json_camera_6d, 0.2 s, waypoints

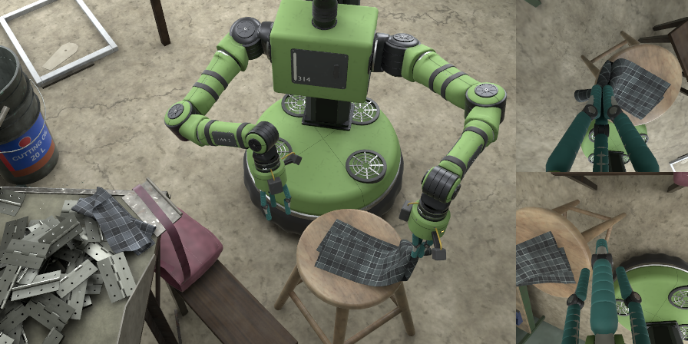R 49 99 1575, 17 80 58, -95 -3 31, 48. L 378 189 1406, -3 71 70, -86 34 -38, 4. Camera 1872, -7 -58 -81
{"right": {"position": [0.049, 0.099, 1.575], "rotation": [-0.264, 0.600, -0.755, -0.950, -0.026, 0.312], "gripper": 0.048}, "left": {"position": [0.378, 0.189, 1.406], "rotation": [0.510, 0.613, -0.603, -0.860, 0.341, -0.380], "gripper": 0.004}}

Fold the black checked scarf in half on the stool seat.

{"right": {"position": [0.095, 0.132, 1.546], "rotation": [-0.277, 0.550, -0.788, -0.942, 0.008, 0.337], "gripper": 0.043}, "left": {"position": [0.378, 0.189, 1.406], "rotation": [0.510, 0.614, -0.603, -0.860, 0.341, -0.380], "gripper": 0.000}}
